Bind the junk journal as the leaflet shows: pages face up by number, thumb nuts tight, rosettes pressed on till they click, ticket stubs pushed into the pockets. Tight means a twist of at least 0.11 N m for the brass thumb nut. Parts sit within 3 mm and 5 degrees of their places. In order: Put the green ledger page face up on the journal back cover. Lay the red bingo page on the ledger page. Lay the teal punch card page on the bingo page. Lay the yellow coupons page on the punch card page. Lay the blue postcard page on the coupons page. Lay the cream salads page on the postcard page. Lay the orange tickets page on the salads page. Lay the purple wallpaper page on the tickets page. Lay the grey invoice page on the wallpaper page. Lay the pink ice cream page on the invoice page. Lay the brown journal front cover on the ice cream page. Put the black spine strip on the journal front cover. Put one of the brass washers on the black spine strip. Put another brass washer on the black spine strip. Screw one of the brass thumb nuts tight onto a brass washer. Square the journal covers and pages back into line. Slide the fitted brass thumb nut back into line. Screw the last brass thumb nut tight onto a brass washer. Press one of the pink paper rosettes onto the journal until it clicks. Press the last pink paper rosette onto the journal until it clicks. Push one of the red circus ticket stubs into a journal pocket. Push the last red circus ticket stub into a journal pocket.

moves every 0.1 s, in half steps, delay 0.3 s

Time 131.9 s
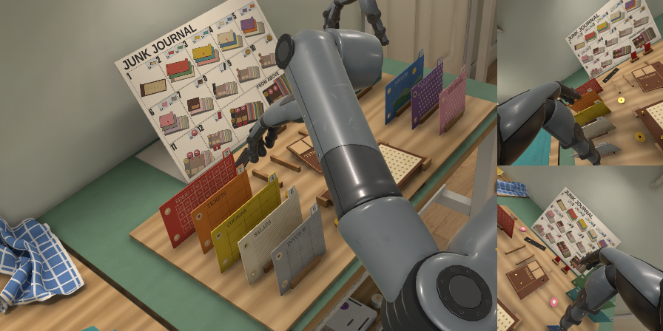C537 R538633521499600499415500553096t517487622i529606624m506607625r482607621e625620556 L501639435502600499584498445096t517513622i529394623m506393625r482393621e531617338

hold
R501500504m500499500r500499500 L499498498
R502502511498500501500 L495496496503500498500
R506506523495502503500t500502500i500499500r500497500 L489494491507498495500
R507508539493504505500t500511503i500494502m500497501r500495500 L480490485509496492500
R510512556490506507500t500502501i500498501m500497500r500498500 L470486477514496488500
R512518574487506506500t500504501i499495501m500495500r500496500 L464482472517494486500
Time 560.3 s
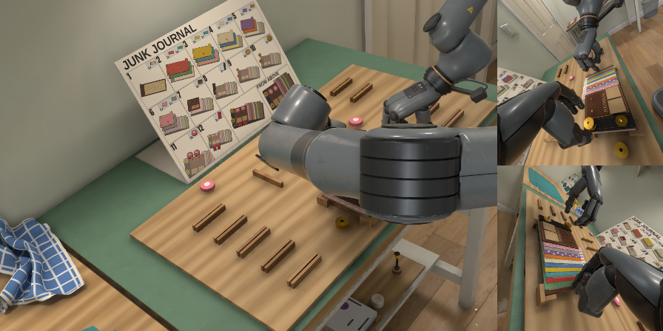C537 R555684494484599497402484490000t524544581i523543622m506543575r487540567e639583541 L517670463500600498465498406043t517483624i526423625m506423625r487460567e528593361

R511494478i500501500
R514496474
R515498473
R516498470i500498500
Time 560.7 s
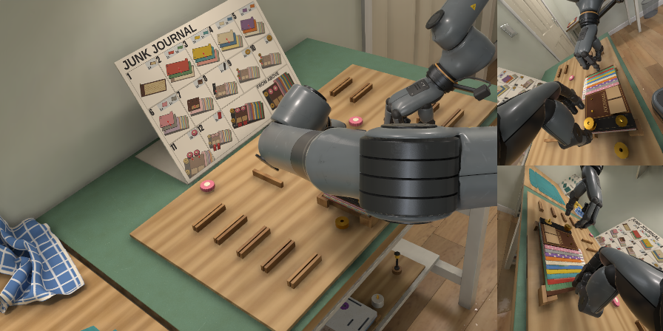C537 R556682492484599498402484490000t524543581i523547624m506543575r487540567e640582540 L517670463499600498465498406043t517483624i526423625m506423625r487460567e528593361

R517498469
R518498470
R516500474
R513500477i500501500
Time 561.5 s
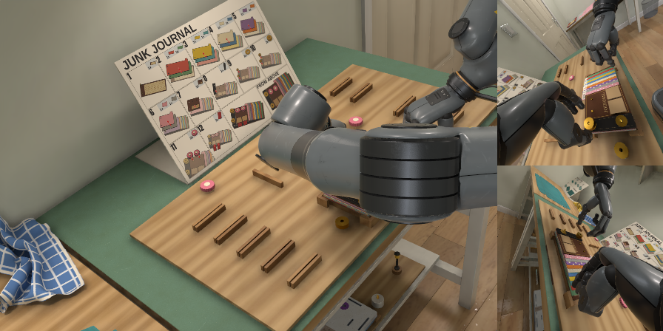C537 R563681480484599498402484490000t524544580i523546623m506543575r487540567e637584541 L517670463499600498465498406043t517483624i526423625m506423625r487460567e528593361

R501508497
R500508500
hold
R500502500
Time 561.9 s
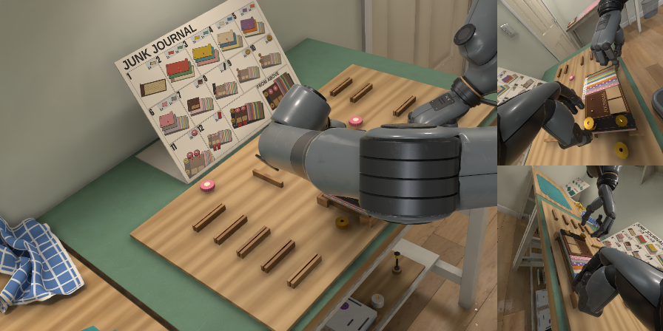C537 R564683478484599497402484490000t524544581i524548624m506543575r487540567e635586541 L517670463499600498465498406043t517483624i526423625m506423625r487460567e528593361

hold
hold
hold
hold
R498500501
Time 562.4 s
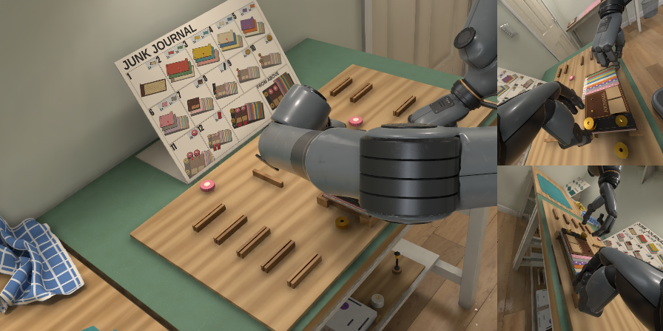C537 R564684478484599497402484490000t524544581i524547624m506543575r487540567e634586541 L517670463499600498465498406043t517483624i526423625m506423625r487460567e528593361

hold
R497502502
Re496494498
R499500503
R498498504
hold
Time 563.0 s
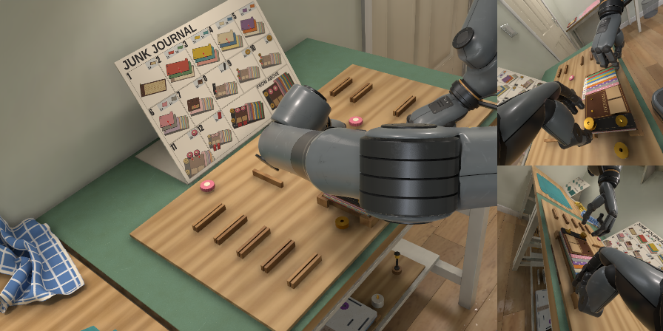C537 R563684478484599497402484490000t524544581i524547624m506543575r487540567e634586541 L517670463499600498465498406043t517483624i526423625m506423625r487460567e528593361

R497500502
R497500502i500497499
R497500502i500496499
R497500502
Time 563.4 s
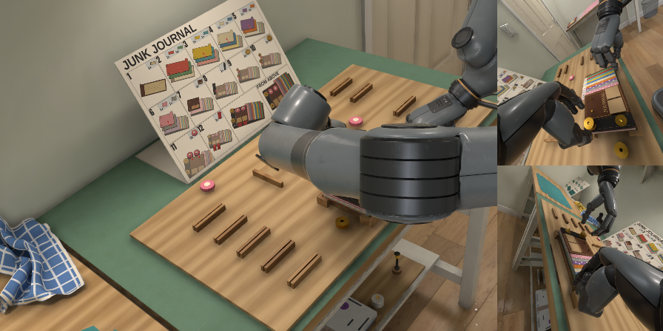C537 R563684479484599497402484490000t524543581i524550625m506543575r487540567e634586541 L517670463499600498465498406043t517483624i526423625m506423625r487460567e528593361

Ri500496499
R499500503i500497499
hold
R498500501
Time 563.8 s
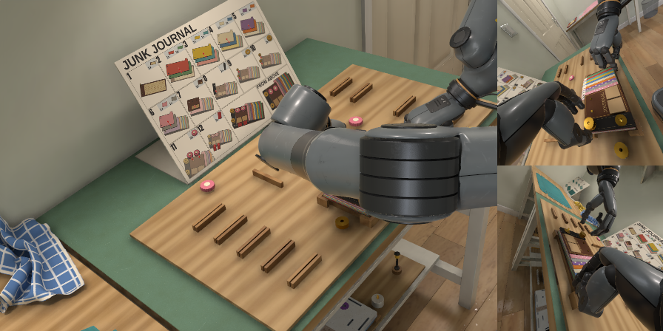C537 R562684479484599497402484490000t524543581i524548624m506543575r487540567e634585541 L517670463499600498465498406043t517483624i526423625m506423625r487460567e528593361

Ri500495498
hold
hold
R502500499
R503498498
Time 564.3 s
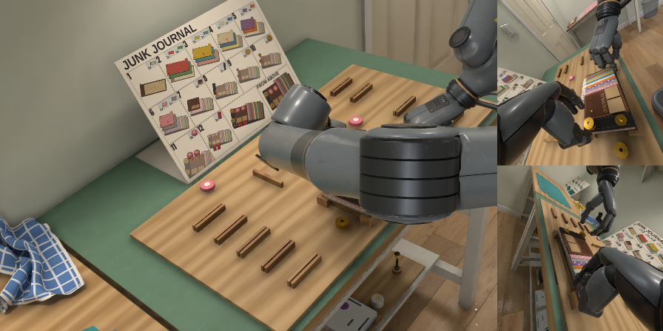C537 R562684479484599497402484490000t524544581i523544623m506543575r487540567e634585541 L517670463500600498465498406043t517483624i526423625m506423625r487460567e528593361

R503496498
R502494496
R502492496
R503488498
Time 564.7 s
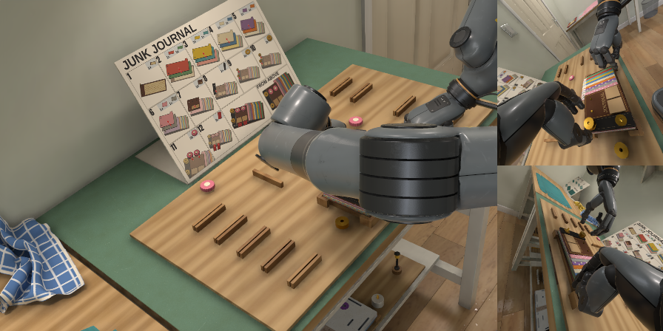C537 R562684479484599498402484490000t524544581i523544623m506543575r487540567e634585541 L517670463499600498465498406043t517483624i526423625m506423625r487460567e528593361

R498486504
R492488510
R486494519
R481496525 L500502500
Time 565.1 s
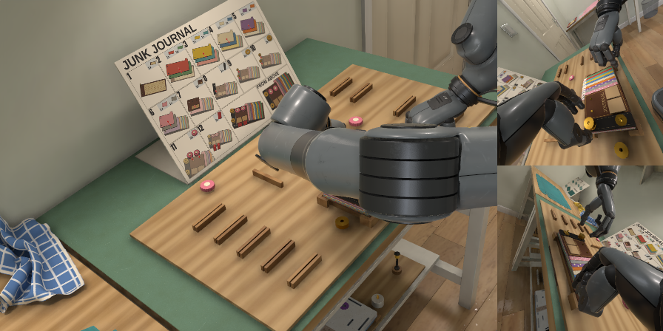C537 R562681479484599497402484490000t524544581i523544623m506543575r487540567e636584540 L517670463500600498465498406043t517483624i526423625m506423625r487460567e528593361

R478498527 L501506502500502500500
R477500530 L501510502i500501500m500501500
R477500530 L501514502500504500500
R476498529 L501516502500504500500t500499500
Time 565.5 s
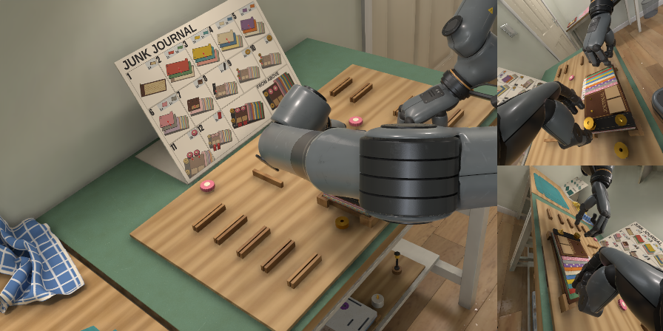C537 R559680484484599498402484490000t524544581i523544623m506543575r487540567e637582540 L517670463499600498465498406043t517483624i526423625m506423625r487460567e527593361

R476498529 L501514502500504500500
R478502527 L502514499
R483504521 L502514499
R487504516e492496496 L500512500
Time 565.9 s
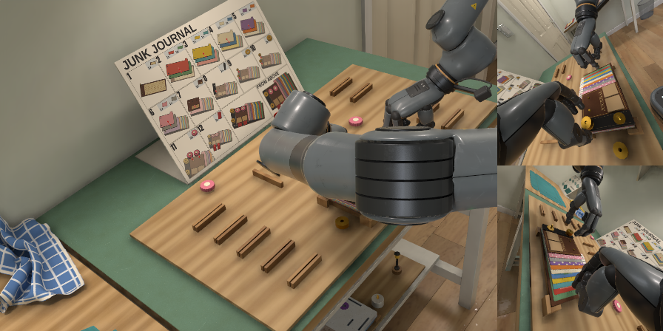C537 R553680491484599497402484490000t524544581i523544623m506543575r487540567e638581540 L517674463499600498462498407042t517483624i526424625m506424625r487460567e526594362

R494504509 L498510501
R498506504 L500510500
R500508500
R500508500 L501504502
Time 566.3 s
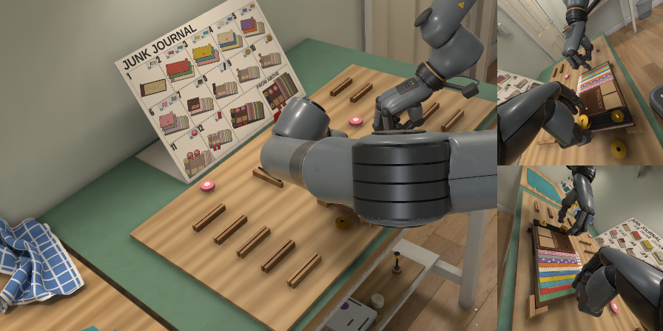C537 R551681494484599497402484490000t524544581i523544623m506543575r487540567e636581539 L517676463500600498462498407042t517482624i526424625m506424625r487460567e526596363

R500508500
R500508500
hold
R502502499
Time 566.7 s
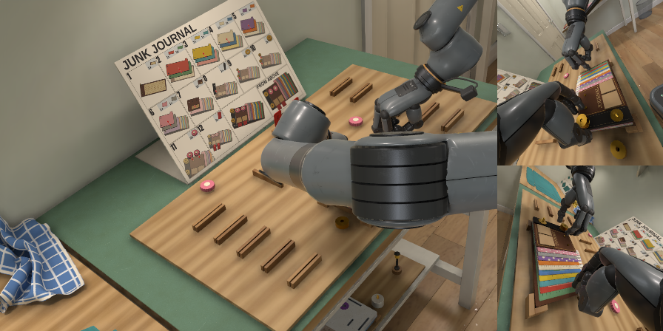C537 R550683494484599497402484490000t524544581i523544623m506543575r487540567e636582540 L517678463499600498462498407042t517482624i526424625m506424625r487460567e526596363

Ri500499500
R500502500i500499500
Ri500499500
Ri500499500
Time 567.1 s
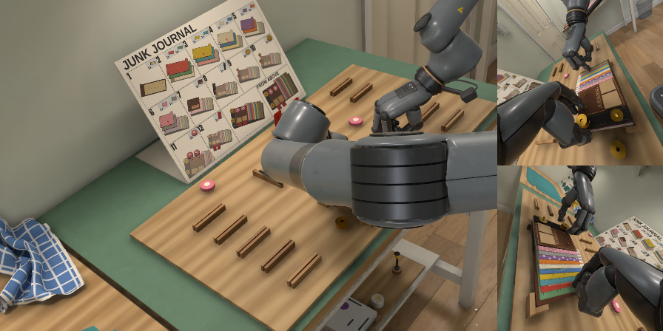C537 R551684494484599497402484490000t524543581i524548624m506543575r487540567e636583540 L517677463499600498462498407042t517482624i526424625m506424625r487460567e526596363

Lt500497500i500503500m500503500
Lt500495500i499505500m500505500
Li499506500m500505500
Lt500496500i499506500m500505500
Ri500498499 Lt500496500i499506500m500505500
Lt500496500i499506500m500505500
